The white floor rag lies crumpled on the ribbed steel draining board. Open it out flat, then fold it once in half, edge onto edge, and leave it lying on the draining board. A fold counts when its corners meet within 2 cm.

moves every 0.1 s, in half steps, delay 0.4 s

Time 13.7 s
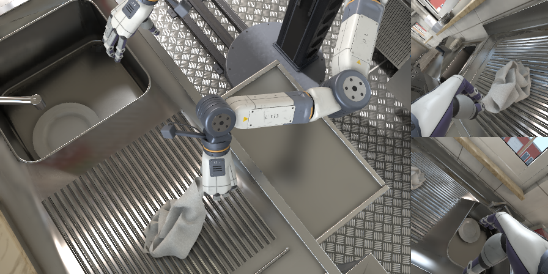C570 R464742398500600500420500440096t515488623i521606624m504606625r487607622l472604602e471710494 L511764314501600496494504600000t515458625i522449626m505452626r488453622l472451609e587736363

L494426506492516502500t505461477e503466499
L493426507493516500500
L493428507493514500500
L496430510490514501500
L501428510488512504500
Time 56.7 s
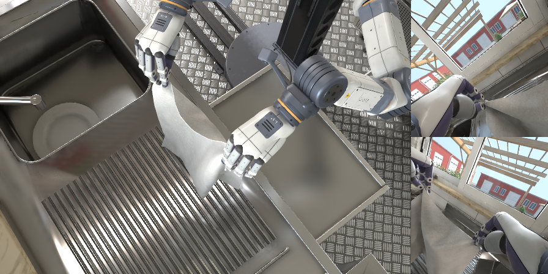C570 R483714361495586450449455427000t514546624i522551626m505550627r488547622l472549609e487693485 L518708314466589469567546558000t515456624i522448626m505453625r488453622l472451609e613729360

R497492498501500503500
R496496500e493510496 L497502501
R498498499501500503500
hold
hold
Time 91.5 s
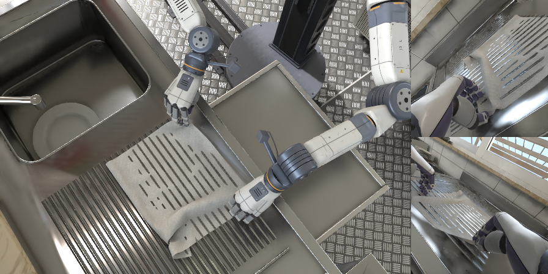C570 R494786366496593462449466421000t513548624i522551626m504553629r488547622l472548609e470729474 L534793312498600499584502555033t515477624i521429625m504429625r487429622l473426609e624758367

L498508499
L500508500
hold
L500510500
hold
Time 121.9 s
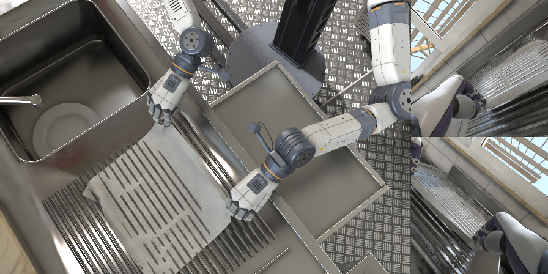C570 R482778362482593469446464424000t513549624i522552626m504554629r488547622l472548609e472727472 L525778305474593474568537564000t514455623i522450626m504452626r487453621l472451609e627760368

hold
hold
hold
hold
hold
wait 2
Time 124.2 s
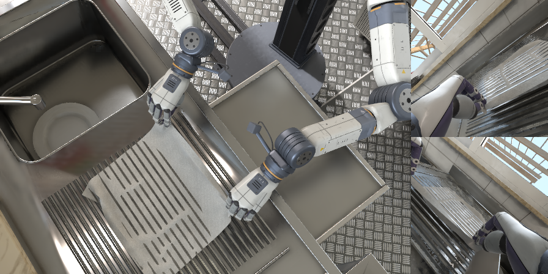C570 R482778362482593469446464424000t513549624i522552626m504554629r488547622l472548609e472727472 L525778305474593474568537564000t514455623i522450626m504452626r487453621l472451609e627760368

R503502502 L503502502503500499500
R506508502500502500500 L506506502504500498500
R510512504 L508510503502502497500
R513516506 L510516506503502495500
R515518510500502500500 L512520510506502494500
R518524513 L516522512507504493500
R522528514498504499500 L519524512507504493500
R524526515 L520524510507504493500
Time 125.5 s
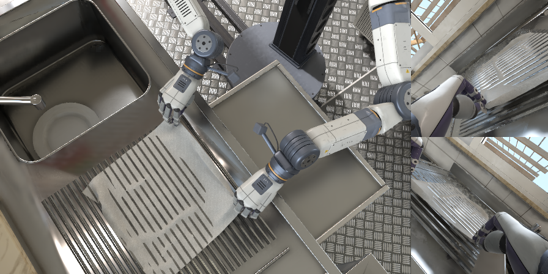C570 R489785366481593469443463426000t513549624i522552626m504554629r488547622l472548609e472731471 L531785309481597483573526564000t514455623i522450626m504452626r487453621l472451609e631760369

R526508514500506500500 L521508516507506493500
R526508514500506500500 L522506514507506493500
R519508512500506500500 L517508511508504491500
R512510507 L507508507507504493500
R503512502 L501512503504504493500
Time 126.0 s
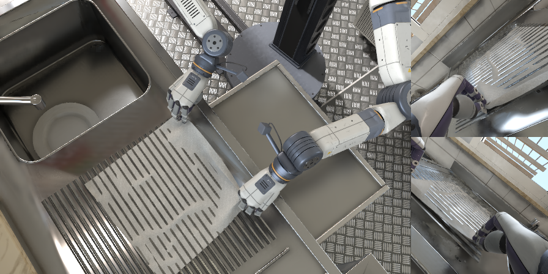C570 R494788370480593469441464428000t513549624i522552626m504554629r488547622l472548609e474733470 L535789313487599490577516562000t514455623i522450626m504452626r487453621l472451609e633759369

R502512501 L500514500503502495500
R500510500 L500514500503500495500e495496497
R503508499 L501514498
R501506498 L501508498501500498500
L500506500
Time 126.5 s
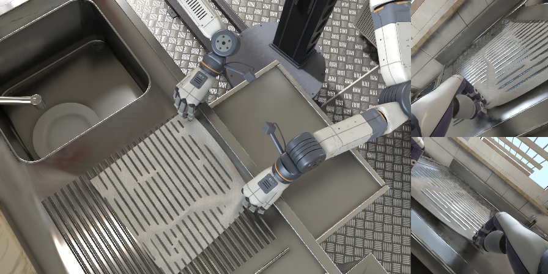C570 R497791371479593470439464430000t513549624i522552626m504554629r488547622l472548609e475734469 L537791314493600495580509560000t514455623i522450626m504452626r487453621l472451609e632759368

R500502500
hold
hold
hold
R500498500501502498500t506531482i496478489m501484490r500502500l499503500 L501500498501500498500t505469482i497521489m501510493r500498501l500498500
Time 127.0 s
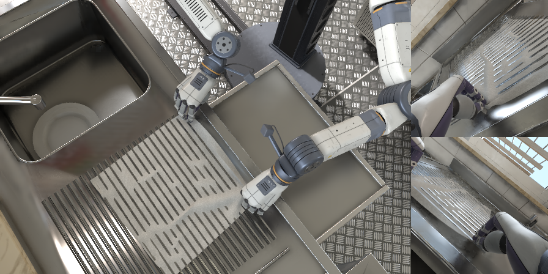C570 R497792371479593470439464430000t513549624i522552626m504554629r488547622l472548609e475735469 L538793314494600496580507560000t514455623i522450626m504452626r487453621l472451609e632758368

R497496501t504509494i499494497m500501497r500508500l497511501 Lt503489494i499505497m500496498r499488502l499492501
R497492501503500499500t502484501i499514500m501516499r499523500l498522501 L499500497501500498500t501514501i500486500m500486499r499477502l499482501
R497492501503500499500t502470502i499521500m501517499r500524500l501523500 L499500497t501526503i500485500m499475503r500479500l500481500
Rt503467502i499522499m502515498 L501498498t501532503i499479499m500481501r501487499
Rt501481500i499513499m501508498r501508499l502508499 Lt500517501i499487500l501492499
Rt500495499i499504499l501503499 Lt500505500i499495500l501495499
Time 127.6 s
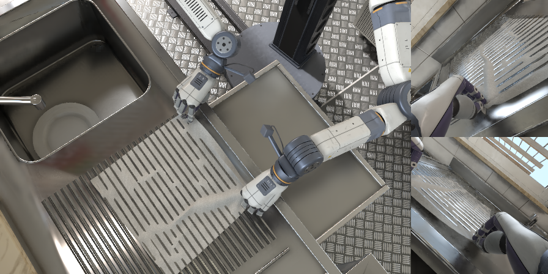C570 R497792371480594471438465430000t512548622i523554626m503559628r487557622l470560611e475735469 L538793314495600497580506560000t514452621i522446626m504447624r486441623l471442610e632758368

Rt500501500i500499500r500501500 Lt500499500l501497500
Lt500498500i500501500
hold
hold
R500498500501500498500 L500498500
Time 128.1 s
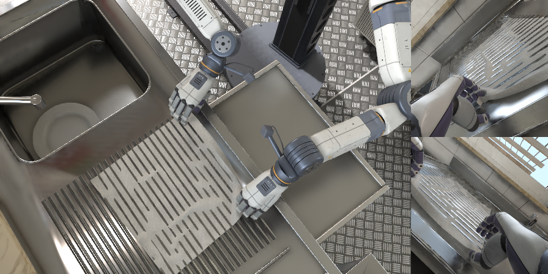C570 R497791371480594472438466429041t515519624i521574625m504574626r488575621l473577609e475734469 L538793314495600497580506560037t515480624i521428626m504428625r487428622l472425609e632758368

R500496500 L500494500
R500488500504500498500 L501488498501500498500
R502484501507502497500 L501480498
R502476501507502497500 L500474500
R503474499508502495500 L499470502
R498470499510504492500 L497468501498498499500
R495468497515508488500 L497466501501498498500
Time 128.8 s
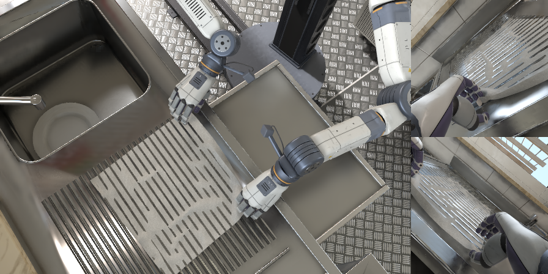C570 R497789372481595474437468429040t515519624i521574625m504574626r488575622l473577609e475733469 L538791314496600497580505560036t515479624i521428625m504428625r487428622l473425609e631757368

R492466495517510487500 L497466501502496497500
R492468495519510486500 L498466499
R488472497516510486500 L500470500501496498500
R487478499513508487500 L501474498
R489486498511506490500 L500482500501498498500
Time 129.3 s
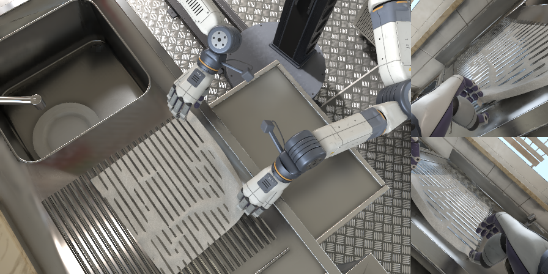C570 R497782372488598485432480429040t515519624i521574625m504574626r488575622l473577609e476728467 L538783314497600498579504561036t515479624i521428625m504428625r487428622l473425609e629754367

R494490498508504495500 L498488499
R498496499504502498500
L500498500
hold
hold
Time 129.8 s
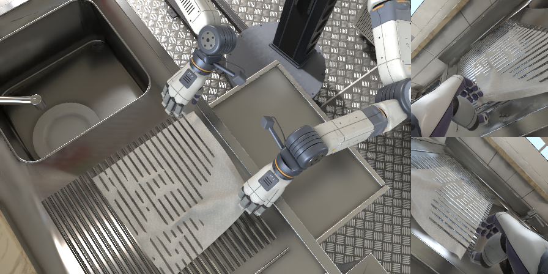C570 R495777371496600496426494433040t515519624i521574625m504574626r488575622l473577609e478725465 L538777314498600498578502563036t515479624i521428625m504428625r487428622l473425609e628752366

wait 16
L503502499
L504506500
L511512502501500498500
L512518503502500497500
L516526505502500497500
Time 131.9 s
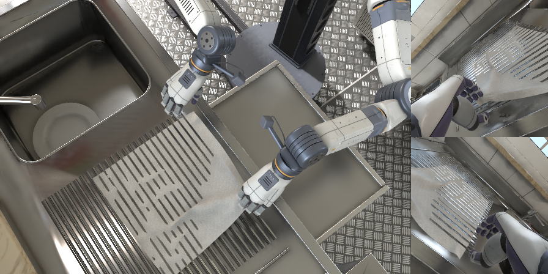C570 R495777371496600496426495433040t515519624i521574625m504574626r488575622l473577609e478725465 L538777314498600498578502563036t515479624i521428625m504428625r487428622l473425609e628752366

L517530506505500496500
L522534507505500496500
L522532507505500496500
L522532507503500495500
L521530504503500495500
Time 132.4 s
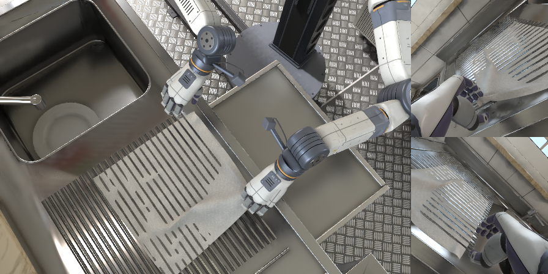C570 R495777371497600496426495433040t515519624i521574625m504574626r488575622l473577609e478725465 L541782315501600500578499563036t515479624i521428625m504428625r487428622l473425609e631754367

L518526505
L514522504502500497500
L510516504
L506510502
hold
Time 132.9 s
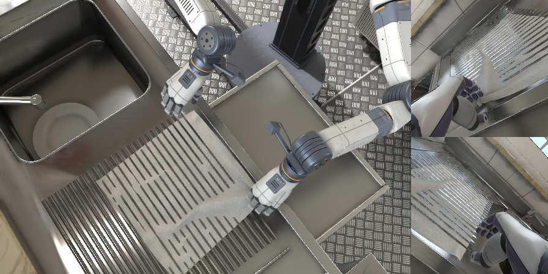C570 R495777371497600496426495433040t515519624i521574625m504574626r488575622l473577609e478725465 L546790316504600503577495563036t515479624i521428625m504428625r487428622l473425609e635756368

hold
hold
Lm500488500r500487500l502496500
Lm500486501r501483501l502492499
Lm500486501r500484500l502492499
Lm500486500r500487499l501494500
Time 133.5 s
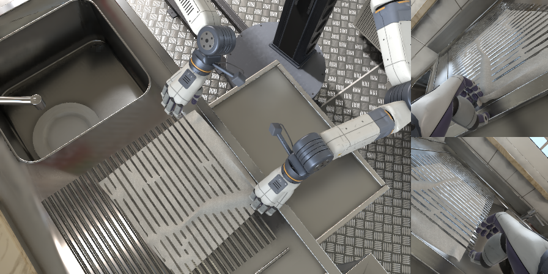C570 R495777371496600496426495433040t515519624i521574625m504574626r488575622l473577609e478725465 L548792317505600504577494563036t515479624i521428625m504428625r487428622l473425609e636756368

Lm500490499l500496500
Lr500495499l499496500
Ll499495499
hold
Ll499496499
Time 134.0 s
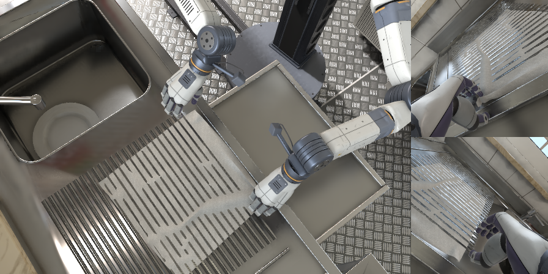C570 R495777371496600496426495433040t515519624i521574625m504574626r488575622l473577609e478725465 L548792317505600504577494563047t515479624i521428625m504406626r488405622l475415609e636756368

hold
Ll500498500
Ll500498500
Ll500497499
L503502502t500513500i500487500m500510500r500510500l499505501
L508502505
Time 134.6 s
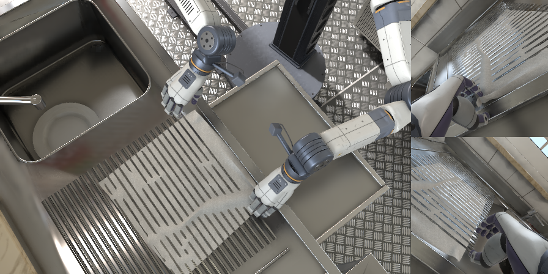C570 R495777371496600496426495433040t515519624i521574625m504574626r488575622l473577609e478725465 L548792317505600504577494563048t515479624i521428625m504404625r488404621l473408608e636756368

L512502507503500499500e515492502
L512500510l500499500
L509500508r500501500l500499500
hold
Ll499498499
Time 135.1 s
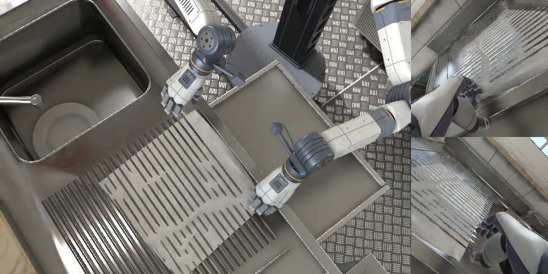C570 R495777371497600496426495433040t515519624i521574625m504574626r488575622l473577609e478725465 L549792318505600504577493563061t515490624i521416626m504414625r488413621l473415610e637756368

hold
Ll500499499
Ll500499500
Ll500499500
hold
Ll500498499
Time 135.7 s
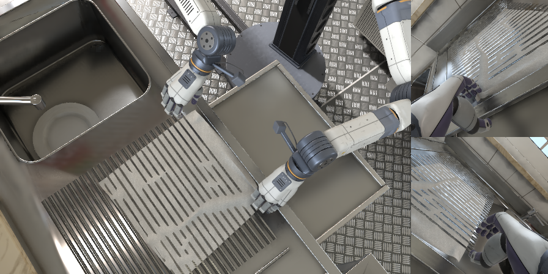C570 R495777371496600496426495433040t515519624i521574625m504574626r488575622l473577609e478725465 L550792319505600505577493563062t515491624i521415625m504414625r488414621l473416611e639755369

hold
L497498498499500502500l500499499
L493494496l500499500
L492488495496500502500l500499500
L490480494496500502500l499495498
L490476494496502502500
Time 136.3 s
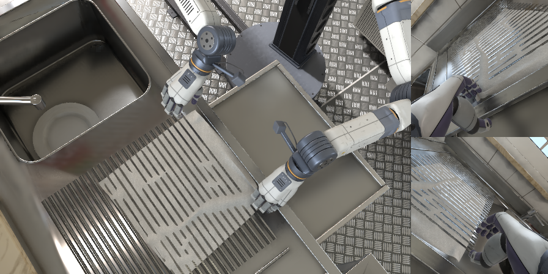C570 R495777371496600496426495433040t515519624i521574625m504574626r488575622l473577609e478725465 L550792319505600505577493563062t515491624i521415625m504414625r488414621l474417611e639755369

L493476493498500503500l499499499
L495480497
L497486498499500502500l500499500
L498492499l499494498
hold
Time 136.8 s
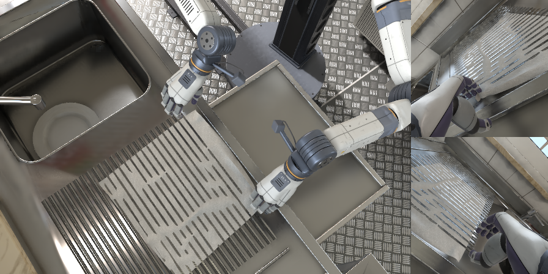C570 R495777371496600496426495433040t515519624i521574625m504574626r488575622l473577609e478725465 L548788317504600502578496563062t515491624i521415625m504414625r488414621l474416610e637754368

hold
L500500500l500499500
hold
L504504505t500512500i500488500m500489500r500489500l499491497
L512512510t500521499i500480499m500479500r500480500l498481492
L519518515
L523518517i500492498m500491499r500491500
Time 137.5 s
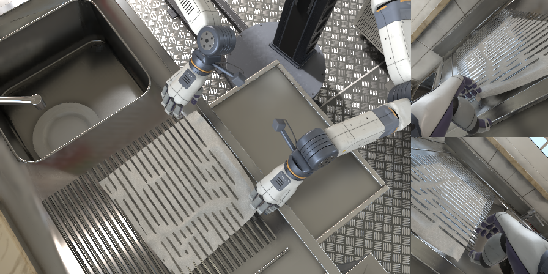C570 R495777371496600496426495433040t515519624i521574625m504574626r488575622l473577609e478725465 L547786317502600502578497563062t515491624i521415625m504414625r488414621l474415610e637754368

L520516517i500498499r500497500
L520516517
L516514512
hold
hold
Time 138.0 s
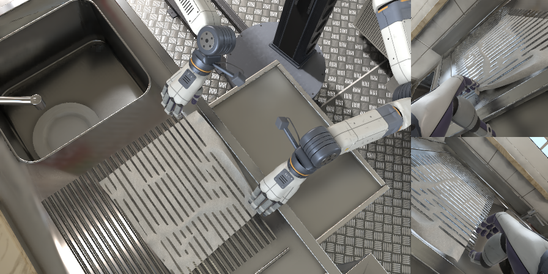C570 R495777371496600496426495433040t515519624i521574625m504574626r488575622l473577609e478725465 L551789320502600502578497563096t515512623i521396624m504394625r488394622l472397603e642754369

hold
hold
hold
hold
hold
hold
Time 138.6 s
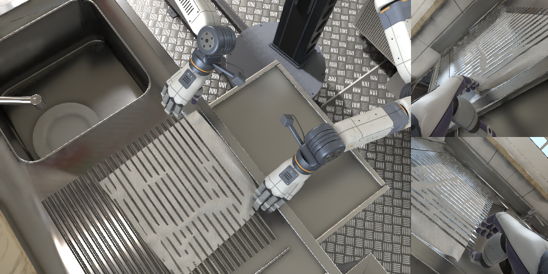C570 R495777371496600496426495433040t515519624i521574625m504574626r488575622l473577609e478725465 L553791322502600502578497563096t515512623i521395624m504394625r487393622l472397603e645755370

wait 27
R500500496498498499500t500503500i500498500m500497500r500497500l500497500
R504500490497496498500t500509500i500491500m500491500r500491500l500491500
R512500481492492497500t500510498i499495499m500497499r500494500l500494500
R517500473490488496500t500503500i500497500m500496500r500496500l500496500
R525502461484484495500t500502500i500496500m500495500r500495500l500495500
R528504452481480493500i500497501m500496500
R533506445479476492500t500503500i500496500m500496500r500497500l500497500
R532504442479476492500t500501500i500499500m500499500
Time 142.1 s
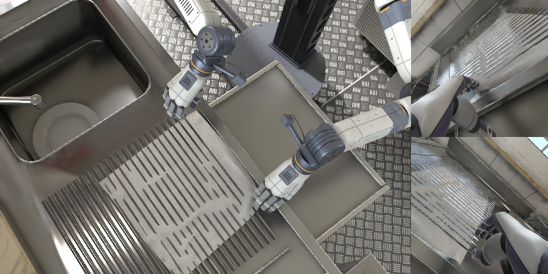C570 R497777368499600492429493429025t516528623i521568625m504569625r488568622l472570609e479726465 L553791322502600502578497563096t515512623i521395624m504394625r487393622l472397603e645755370

R532508442479476492500t501516495i500491497m500495498
R533508445479478492500t499502500i500499500m499499500
R532512447481478493500t500509498i500495499m500497499
R533514445479478492500t499493502i500504501m500502501
R533520445482478491500t500495502m500501501
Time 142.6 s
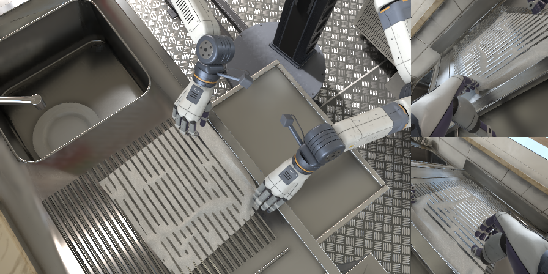C570 R505778354508597477443485419015t516533623i521562625m505563625r488563622l472565609e481731462 L553791322503600502578497563096t515512623i521395624m504394625r487393622l472397603e645755370

R534524443483476489500
R535532441483476489500
R535542441483478489500
R532544447486482491500
R523538456490486494500
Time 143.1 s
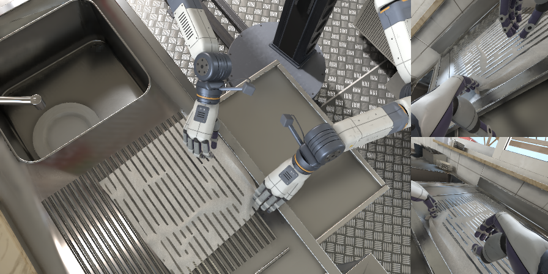C570 R513782340521592466458477412017t515531624i521563625m504563626r488563622l472565609e487739457 L553791322503600502578497563096t515512623i521395624m504394625r487393622l472397603e645755370

R515526469490490496500
R510518480
hold
R502504497498500499500
hold
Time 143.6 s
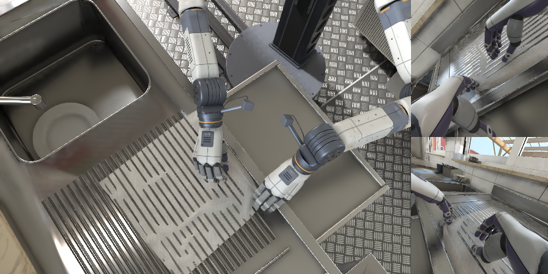C570 R521791328532586461470470410017t515531625i521563625m504563626r488563622l472565609e500748451 L553791321502600502578497563096t515512623i521395624m504394625r487393622l472397603e645755370

hold
hold
hold
hold
R501498498
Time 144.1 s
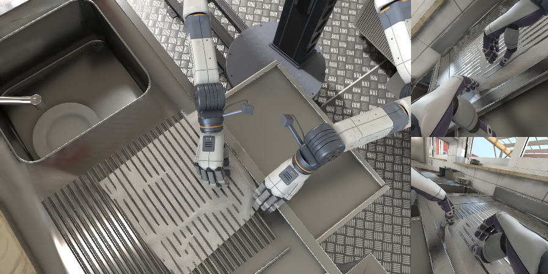C570 R521792327533585459470468410017t515531625i521563625m504563626r488563622l472565609e502750450 L553791322502600502578497563096t515512623i521395624m504394625r487393622l472397603e645755370

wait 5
R501502498
R503504499
R504506498
R502506497
R502506497
R501506498
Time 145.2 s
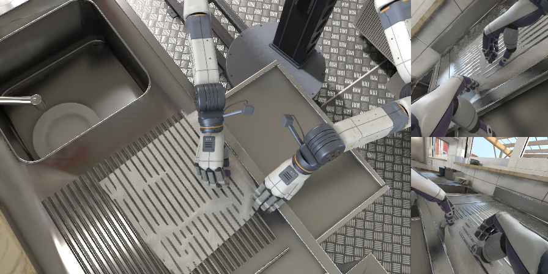C570 R522792327533585459470468410017t515531625i521563625m504563626r488563622l472565609e503750450 L553791322502600502578497563096t515512623i521395624m504394625r487393622l472397603e645755370

R502506497
R502506497
hold
Rt499499500
hold
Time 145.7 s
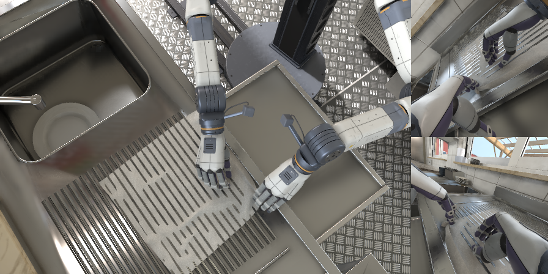C570 R522793326533585459470468410017t516531625i521563625m504563626r488563622l472565609e505751449 L553791322502600502578497563096t515512623i521395624m504394625r487393622l472397603e645754370

hold
R501506498t499498500
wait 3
Rt498497501
R501508498
hold
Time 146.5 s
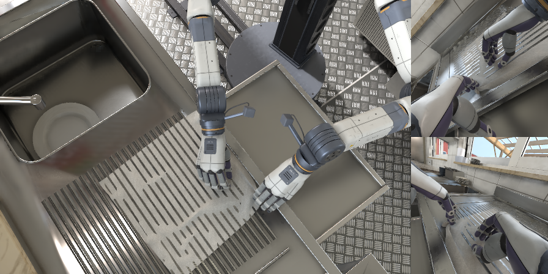C570 R522793326533585459470468410016t515532624i521563625m504563626r488563622l472565609e506751449 L553791322502600502578497563096t515512623i521395624m504394625r487393622l472397603e645755370

R500508500
Rt499496501
hold
hold
Rt498495501
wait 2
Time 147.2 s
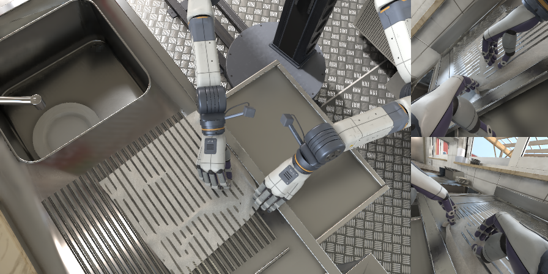C570 R523793326533585459470468410016t515532624i521563625m504563626r488563622l472565609e506751449 L553791322502600502578497563096t515512623i521395624m504394625r487393622l472397603e645755370

Rt498494501
hold
hold
Rt498494501
hold
Rt498493501
hold
hold
hold
hold
R501508498t498493502
hold
hold
R500510500t498493501
Rt498492501
hold
hold
hold
hold
hold
hold
hold
hold
hold
Rt498491501
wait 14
L500500500
L500496500
L501490498
L502488497
L502488497
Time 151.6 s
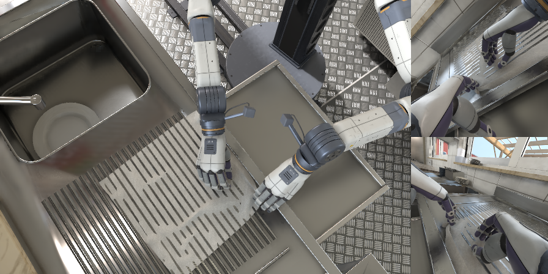C570 R523793326533585459470468410017t515531624i521563625m504563626r488563622l472565609e506751449 L553791322502600502578497563096t515512623i521395624m504394625r487393622l472397603e645754370

L504488498
L503488499
L503488499
L500488500499498502500
L500488500
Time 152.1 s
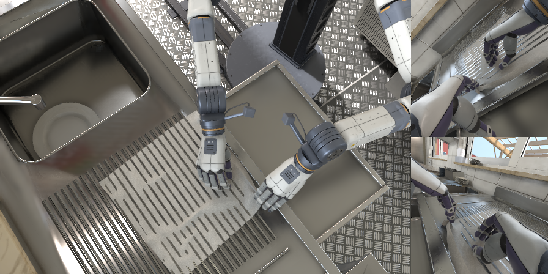C570 R523793326533585459470468410017t515531624i521563625m504563626r488563622l472565609e506751449 L554788322502600502578497563096t515512623i521395624m504394625r487393622l472397603e645754370

L500488500
Rt499491502 L501488498
L501488498
L501488498
L501486498
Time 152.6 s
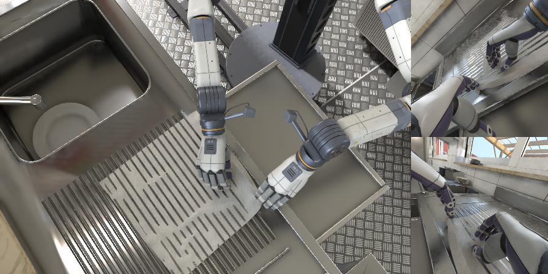C570 R523793326533585459470468410017t515531624i521563625m504563626r488563622l472565609e506751449 L554785322502600501577498563096t515512623i521395624m504394625r487393622l472397603e646753370

L501486498
Rt498491501 L501488498501500503500
L501490498
L501490498
L501490498
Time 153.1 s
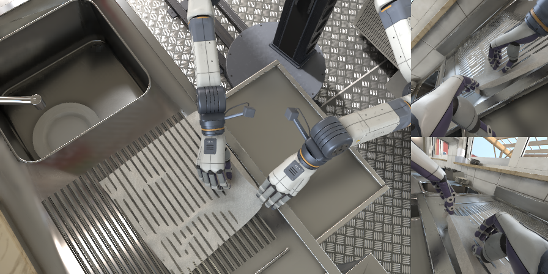C570 R522793326533585459470468410017t515531625i521563625m504563626r488563622l472565609e506751449 L555781322502600501577498563096t515512623i521395624m504394625r487393622l472397603e646752370

L500488500
L500490500
L500492500
L501496498
Li500501500
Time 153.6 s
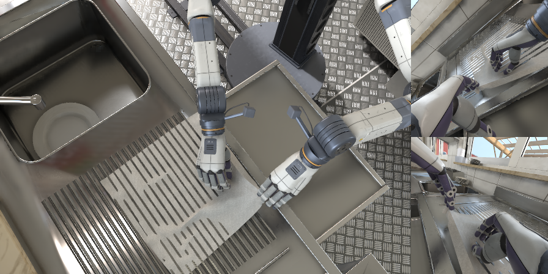C570 R522793326533585459470468410017t515531624i521563625m504563626r488563622l472565609e506751449 L555778322500600501577499563096t515512623i521395624m504394625r487393622l472397603e646751370

L501500498499500502500i500502500
Li499503501
Li499504501
Rt497492502 Li499505501
Li499505501
